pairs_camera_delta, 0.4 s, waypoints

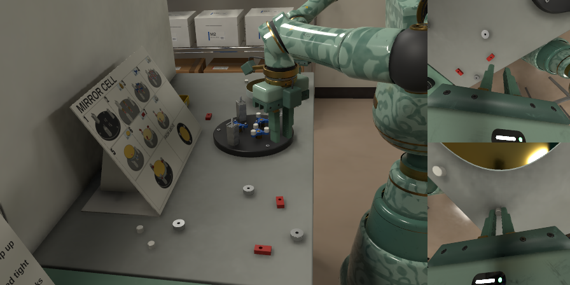R 289 -215 1549, 8 88 47, -86 -17 47, 13. L 144 -18 918, 8 88 48, 85 -31 43, 22. Base. Camera 587, -8 -88 -48

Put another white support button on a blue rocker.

R: position x=-2 y=-17 z=-12 grip=-13 | L: position x=+0 y=+0 z=+0 | base forward=+0 left=+0 turn_left=+0.0
